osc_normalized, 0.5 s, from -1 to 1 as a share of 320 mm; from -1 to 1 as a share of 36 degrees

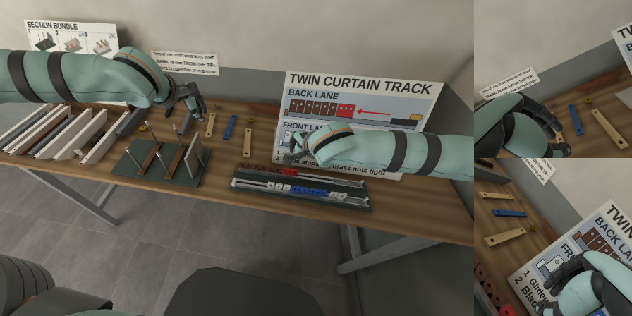R 499 -70 121, 10 3 -99, 97 20 11, 17, tips 13 25 104, 17 54 106, 4 54 105. L 491 191 237, 12 -33 -94, -97 -23 -5, 16, tips 13 -25 104, 17 -53 105, 3 -53 105. Base. Head 12 46. Camera 124 17 548, 61 14 -78, 20 -98 -2

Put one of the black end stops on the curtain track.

[0.030, -0.016, 0.127, -0.074, -0.037, 0.521, 0.26, 0.000, -0.008, 0.000, 0.000, 0.008, 0.000, 0.000, 0.008, 0.000, 0.000, 0.000, 0.000, 0.000, 0.000, 0.000, 0.61, 0.000, 0.000, 0.000, 0.000, 0.000, 0.000, 0.000, 0.000, 0.000, 0.000, 0.000, 0.000, 0.000, 0.000]
